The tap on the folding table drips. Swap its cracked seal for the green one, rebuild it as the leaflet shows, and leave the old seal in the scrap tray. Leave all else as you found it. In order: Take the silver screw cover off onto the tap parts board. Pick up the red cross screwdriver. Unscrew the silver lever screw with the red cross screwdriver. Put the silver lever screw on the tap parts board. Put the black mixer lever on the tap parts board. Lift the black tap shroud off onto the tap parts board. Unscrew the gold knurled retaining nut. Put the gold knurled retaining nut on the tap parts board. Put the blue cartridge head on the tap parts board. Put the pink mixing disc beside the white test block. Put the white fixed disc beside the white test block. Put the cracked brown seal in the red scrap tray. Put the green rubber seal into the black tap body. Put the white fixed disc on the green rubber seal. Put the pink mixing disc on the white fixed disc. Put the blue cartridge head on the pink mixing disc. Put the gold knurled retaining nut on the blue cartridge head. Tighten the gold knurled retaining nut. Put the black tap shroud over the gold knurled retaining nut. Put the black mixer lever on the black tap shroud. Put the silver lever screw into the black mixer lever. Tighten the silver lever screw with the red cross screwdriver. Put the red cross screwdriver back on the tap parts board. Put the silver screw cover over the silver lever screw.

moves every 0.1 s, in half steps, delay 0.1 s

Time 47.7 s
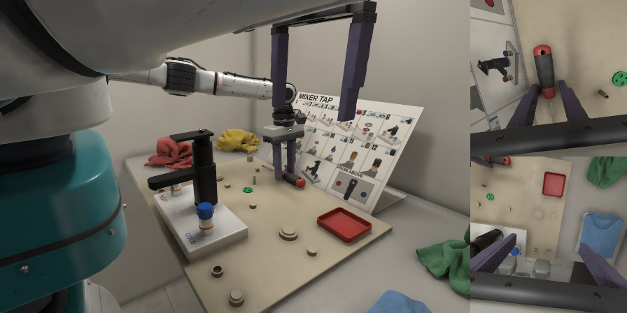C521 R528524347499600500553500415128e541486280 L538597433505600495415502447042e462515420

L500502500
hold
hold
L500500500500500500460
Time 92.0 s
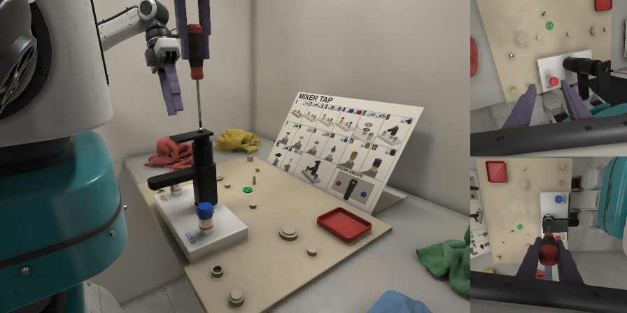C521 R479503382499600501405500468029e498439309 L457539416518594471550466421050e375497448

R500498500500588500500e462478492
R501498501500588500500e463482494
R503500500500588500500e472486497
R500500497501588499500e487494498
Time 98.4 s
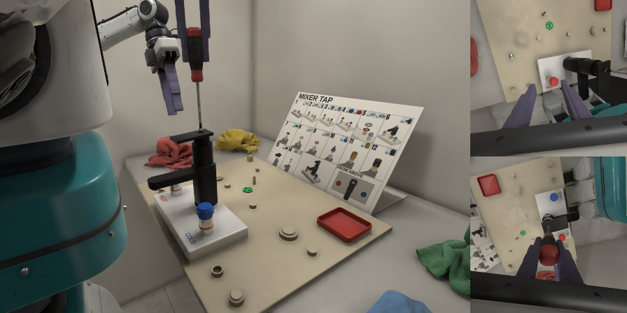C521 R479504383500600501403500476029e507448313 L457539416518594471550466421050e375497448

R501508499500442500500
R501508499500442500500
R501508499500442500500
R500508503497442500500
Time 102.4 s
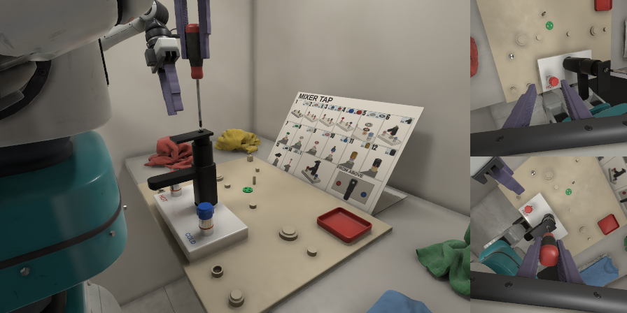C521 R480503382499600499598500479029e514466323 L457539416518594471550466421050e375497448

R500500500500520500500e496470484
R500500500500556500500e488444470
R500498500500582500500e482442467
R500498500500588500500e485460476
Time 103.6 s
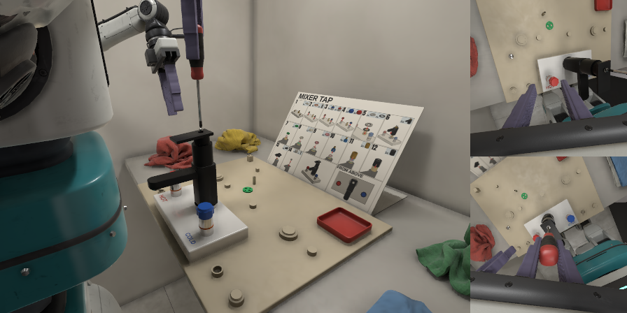C521 R479503382499600500480500402029e507448313 L457539416518594471550466421050e375497448

R501500501500590500500e480478488
R500500500500588500500e482480490
R500498500500588500500e485484493
R497498500501588499500e483484494
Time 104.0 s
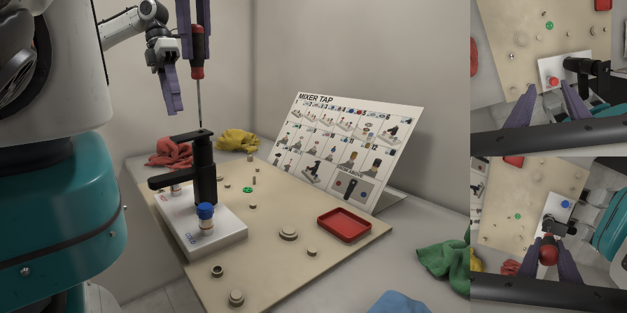C521 R479503382499600501422500437029e503443311 L457539416518594471550466421050e375497448

R499500499501588499500e479482492
R500500500500588500500e473480492
R500498500500588500500e472480494
R503498500500588500500e472480494
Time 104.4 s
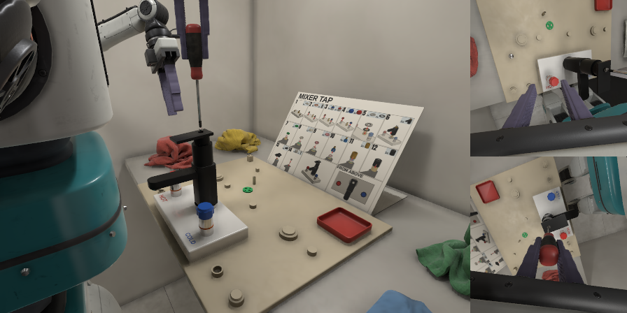C521 R479503383500600501400500500029e498439309 L457539416518594471550466421050e375497448

R503500500500588500500e469480494
R500500500500588500500e468482495
R500500500500588500500e466484496
R501498499500590500500e479492498
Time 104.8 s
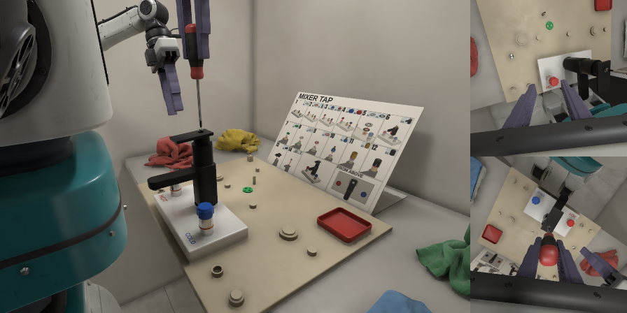C521 R479503383501600501422500563029e492435308 L457539416518594471550466421050e375497448

R501498499500590500500e490496501
R497500500499588499500e494498503
R497500500499588499500e498500504
R499500499500588500500e501502501
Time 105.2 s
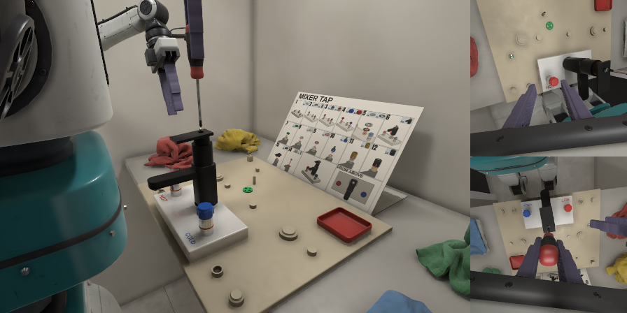C521 R480502383501600500480500598029e488434308 L457539416518594471550466421050e375497448

R500500500500568500500e499500499
R500500500500532500500e494498500
hold
R500500500500500500500
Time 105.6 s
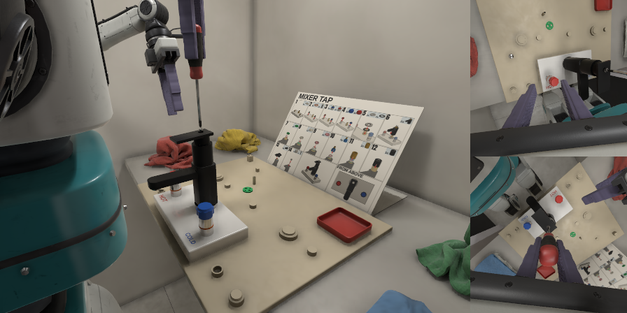C521 R480503383501600499527500596029e488433308 L457539416518594471550466421050e375497448

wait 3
R500502500
R500504500
R500506500
R501506499
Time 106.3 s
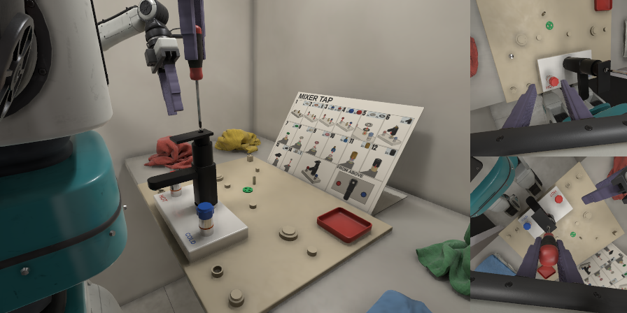C521 R480503383501600499527500596029e488433308 L457539416518594471550466421050e375497448

R501506499
R500506500
R500506500
hold
hold
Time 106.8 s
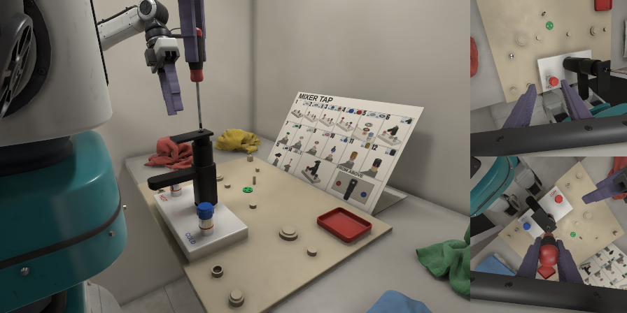C521 R480504383501600500528500596029e488433308 L457539416518594471550466421050e375497448

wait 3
R500508500
hold
hold
R499510499500488500500
R499510499500464500500
R501508501499448501500
R501510501499444501500
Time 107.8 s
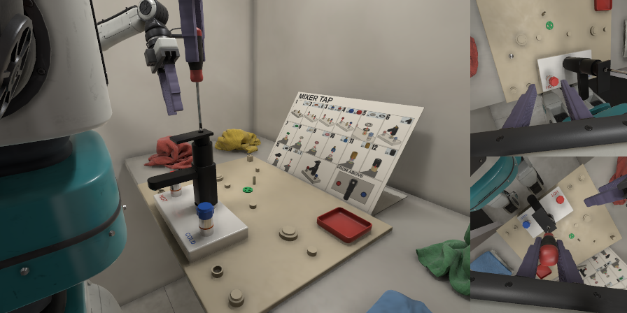C521 R480504383502600500516500599029e490434308 L457539416518594471550466421050e375497448

R500508500500442500500
R499508499500442500500
R499510499500442500500
R501510501499442501500
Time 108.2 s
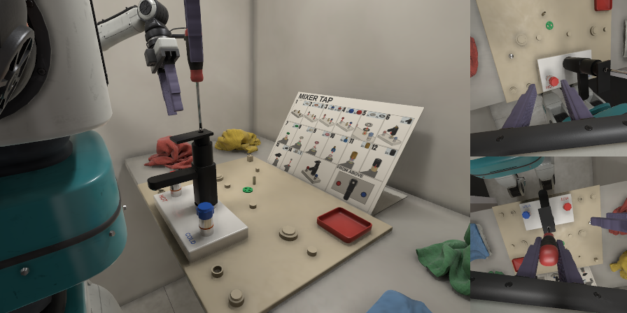C521 R480504383501600501473500596029e495437309 L457539416518594471550466421050e375497448

R501508501499442501500
R499508499500442500500
R499508499500442500500
R499508499500442500500
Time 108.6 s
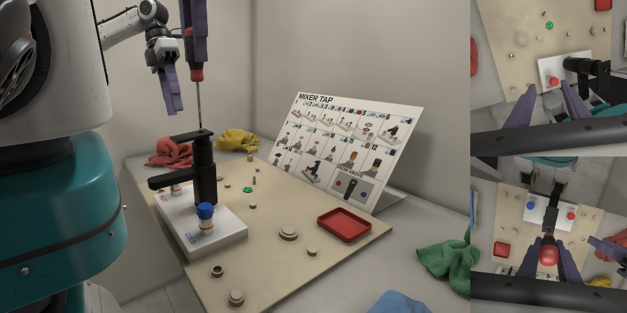C521 R479504383501600501435500576029e499440309 L457539416518594471550466421050e375497448

R501510501499444501500
R503508500499444501500
R500508497500442500500
R497508500499442499500
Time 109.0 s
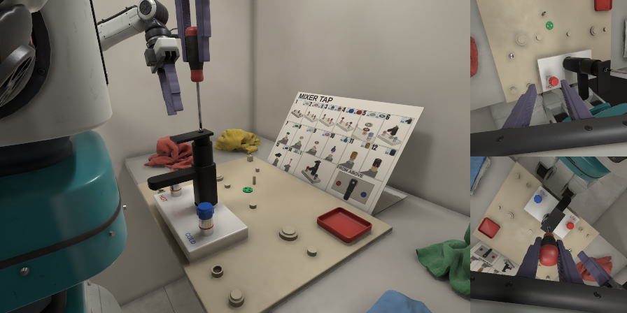C521 R479504383500600501409500542029e504443311 L457539416518594471550466421050e375497448

R500508503497442500500
R503508500499442501500
R500508497500442500500
R500510497500442500500
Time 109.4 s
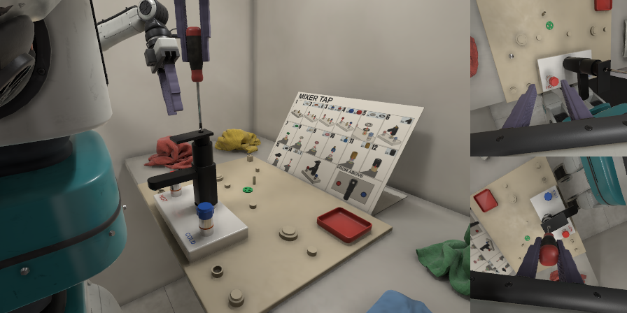C521 R479504383500600501400500499029e507447312 L457539416518594471550466421050e375497448

R497508500499442499500
R500508503497442500500
R503508500499442501500
R500508497500444500500
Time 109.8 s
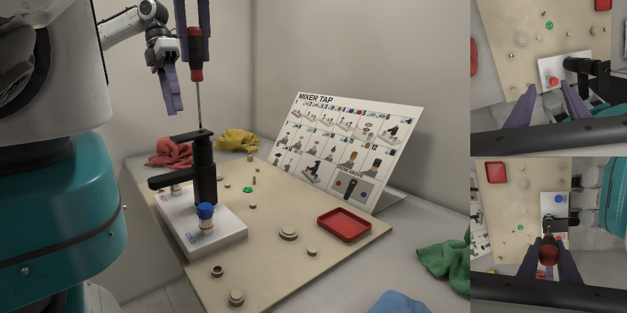C521 R479504382500600501410500457029e509450314 L457539416518594471550466421050e375497448

R500508497500444500500
R500508503497442500500
R501508501497442500500
R500508497500442500500
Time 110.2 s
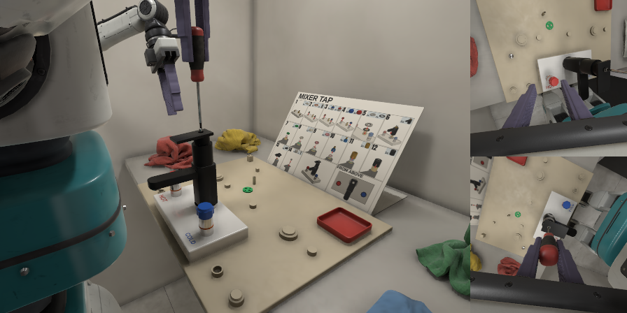C521 R479504382499600501436500423029e511454316 L457539416518594471550466421050e375497448

R500510497500442500500
R500508500499442499500
R501508501497442500500
R501508501497442500500
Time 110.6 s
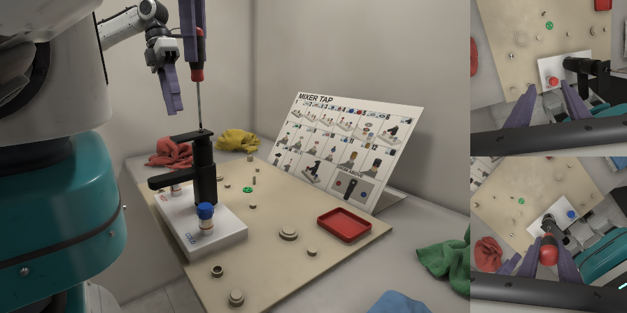C521 R479504382499600501475501403029e513457317 L457539416518594471550466421050e375497448

R501508499500442500500
R501508499500442500500
R499508501499442499500
R500508500499442499500
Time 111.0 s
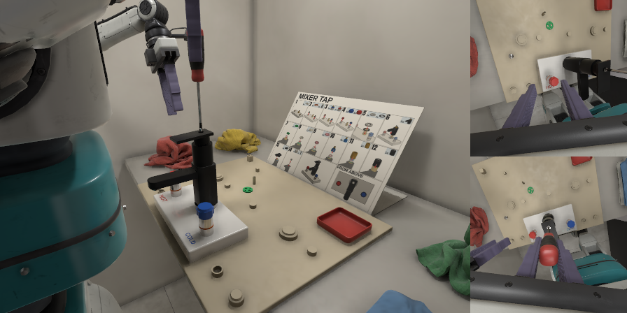C521 R480504382498600500518501402029e514460319 L457539416518594471550466421050e375497448

R501508499500444500500
R501508499500444500500
R499508501499442499500
R499508501499442499500
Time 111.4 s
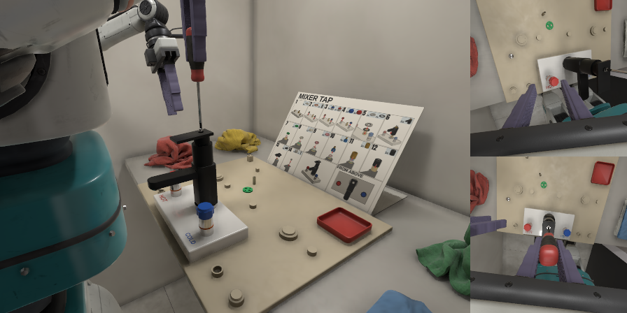C521 R480504382498600500557501418029e514463321 L457539416518594471550466421050e375497448

R501508499500442500500
R501508499500442500500
R503508500499442501500
R500508503497442500500
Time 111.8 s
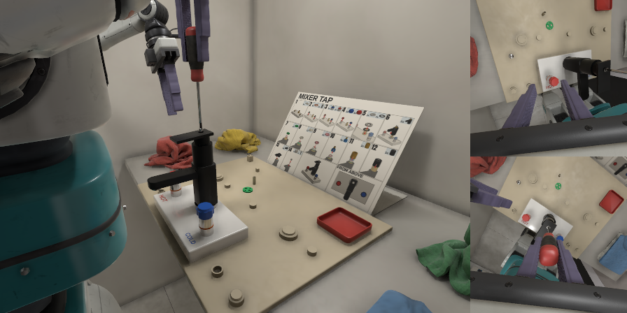C521 R480504382499600500587501450029e515465322 L457539416518594471550466421050e375497448

R499504501499458499500
R500498500
R500496500500502500500
R500496500500508500500
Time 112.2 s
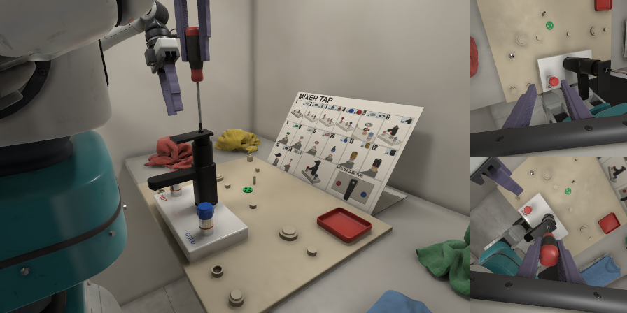C521 R480504382500600499597500477029e514467323 L457539416518594471550466421050e375497448

R500498500500508500500
R500498500
R500496500
R500494500
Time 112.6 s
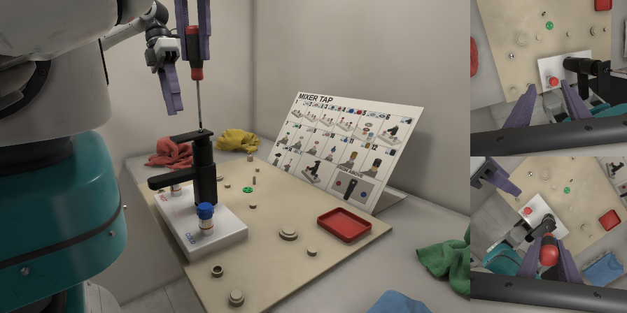C521 R480503382499600499596500472029e514466323 L457539416518594471550466421050e375497448

hold
R500498500
hold
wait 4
Re500490494
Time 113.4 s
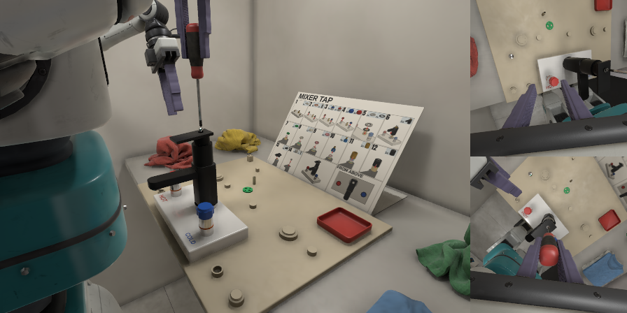C521 R480502382499600499596500472029e514466323 L457539416518594471550466421050e375497448

R500500500500520500500e496472484
R499500499500556500500e487446469
R500498500500582500500e482440467
R501498501500588500500e486458477
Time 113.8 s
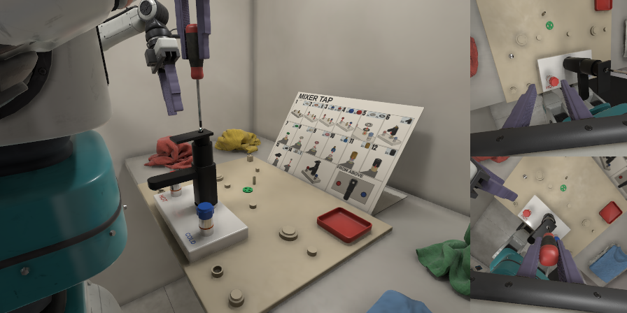C521 R480503382499600498589500454029e512459320 L457539416518594471550466421050e375497448

R501500501500588500500e490476484
R500500500500588500500
R499498501500588500500
R500500500500588500500
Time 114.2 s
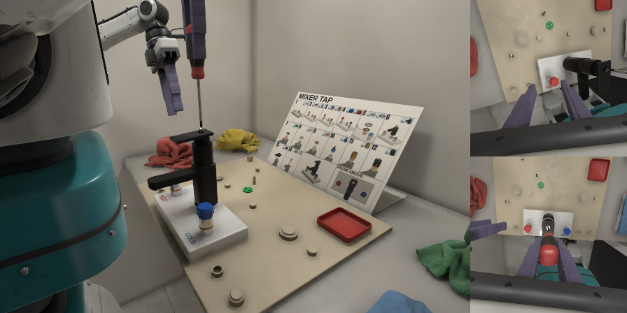C521 R480503382499600499540500408029e510452316 L457539416518594471550466421050e375497448

R501502501500588500500
R499500499501588499500e485474484
R496498498501588499500e481472483
R500498500500588500500e482476487
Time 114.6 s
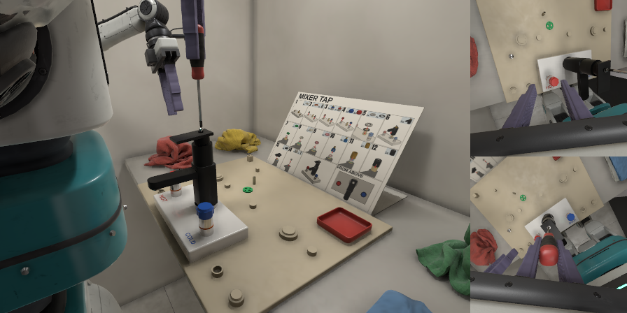C521 R479503382499600500473500404029e507448314 L457539416518594471550466421050e375497448

R501500501500590500500e482478490
R500500503500590500500e482480490
R500498500500588500500e485486493
R500498500500588500500e483484491
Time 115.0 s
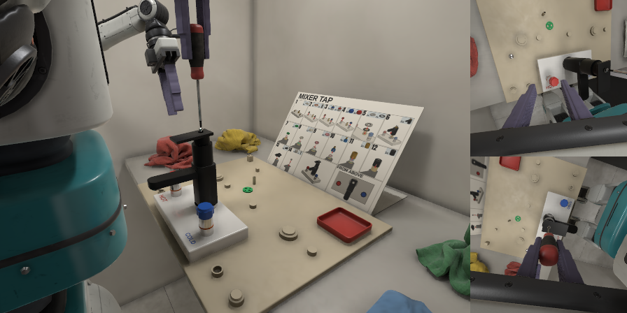C521 R479503382499600501418500443029e503443311 L457539416518594471550466421050e375497448

R501498499500588500500e478480491
R501500499500588500500e473480490
R499500499501588499500
R499498499501588499500
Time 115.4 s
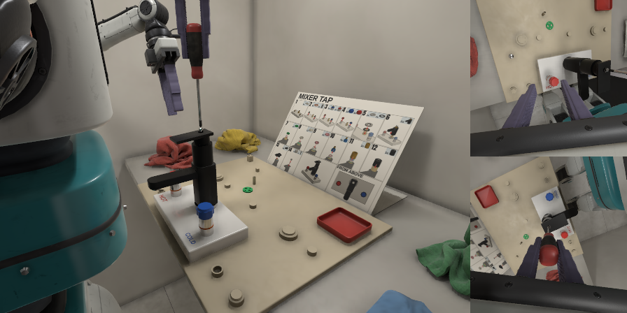C521 R479503383500600501400500507029e498439309 L457539416518594471550466421050e375497448

R501498499500588500500
R500500500500588500500
R499500501499590499500
R499500501499590499500e476490501
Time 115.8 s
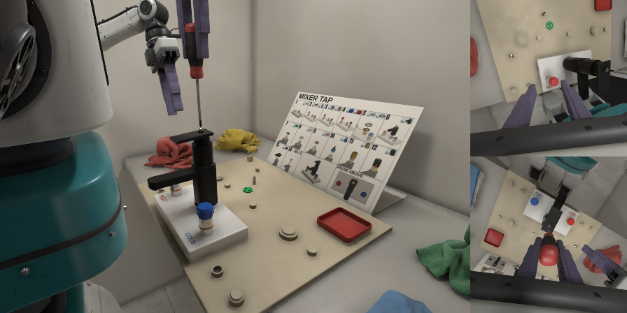C521 R479502383501600501427500568029e492435308 L457539416518594471550466421050e375497448

R503500500500588500500e497498500
R501500499500588500500e499498499
R500500500500588500500e494498500
R500500500500588500500e499500501
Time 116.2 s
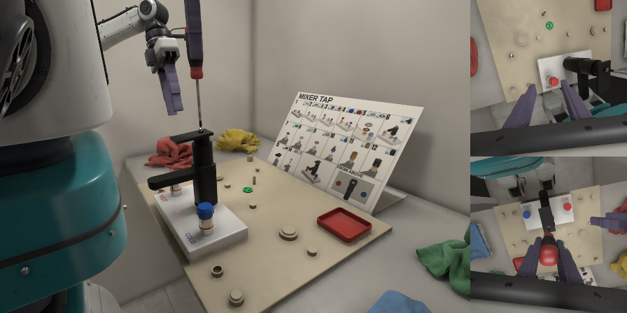C521 R480503383501600500487500599029e489434308 L457539416518594471550466421050e375497448

R499500499500568500500e504504502
R501500499500532500500
R500498500
hold
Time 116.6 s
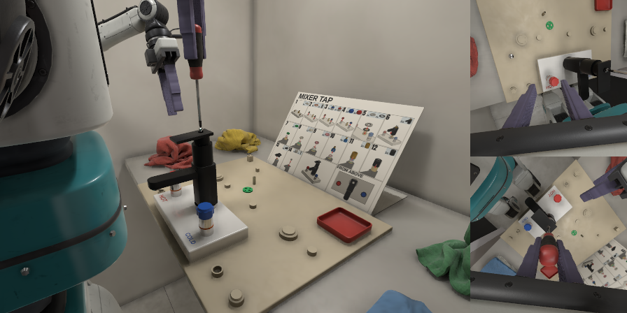C521 R480503383501600499534500594029e489434308 L457539416518594471550466421050e375497448

R500500500500500500500
hold
R500500500
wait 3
R500502500
